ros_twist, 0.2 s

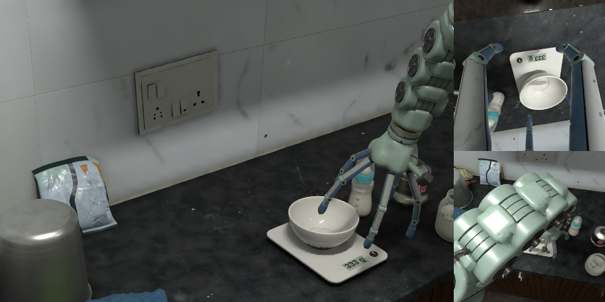R 517 -187 119, 24 7 -97, 84 48 25, 181, tips 0 -97 191, 91 -30 191, 57 78 191, -56 78 192, -91 -30 192. Camera -272 813 884, 70 -55 -46, -61 -79 4

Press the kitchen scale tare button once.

twist: {linear: {x: -0.080, y: -0.049, z: -0.031}, angular: {x: 0.15, y: 0.15, z: -0.04}}
gripper: {position: 0.181}
thumb: {thumb_x: 0.000, thumb_y: 0.000, thumb_z: 0.000}
index: {index_x: 0.000, index_y: 0.000, index_z: 0.000}
middle: {middle_x: 0.000, middle_y: 0.000, middle_z: 0.000}
ring: {ring_x: 0.000, ring_y: 0.000, ring_z: 0.000}
little: {little_x: 0.000, little_y: 0.000, little_z: 0.000}
